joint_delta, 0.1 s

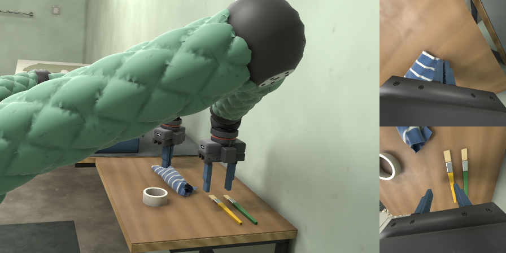R joints 121 19 -121 100 -62 67 158, 751 48 69, 0 0 -100, 100 -1 0, 52. L joints 93 60 -89 108 91 -93 -12, 742 370 14, -1 0 -100, 87 50 -1, 3. Torso joints 488. Camera 215 -846 476, 43 87 -24, 90 -41 11

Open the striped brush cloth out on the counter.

R505468513494515497519503 L501500500500500499501503 T498
